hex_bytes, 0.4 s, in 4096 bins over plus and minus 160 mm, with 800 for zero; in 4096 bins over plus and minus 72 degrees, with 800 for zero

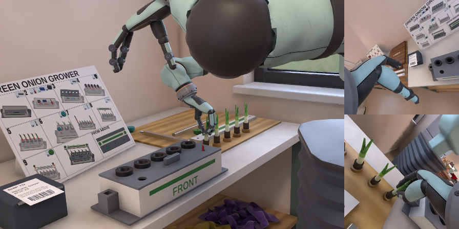R 83 350 1152, 0 100 0, 77 0 -63, 0, tips 13 37 101, 19 52 105, 4 41 100. L -52 86 709, 0 100 0, 99 0 -16, 81, tips 13 10 103, 18 -89 104, 3 -90 105. Base. Camera 421, -1 25 97, 100 5 0

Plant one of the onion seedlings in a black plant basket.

7FF8086DF8077FE80EFFF7EB7918637FE7F48007FF82382D800800800800800800000800800800800800800800800800800800800
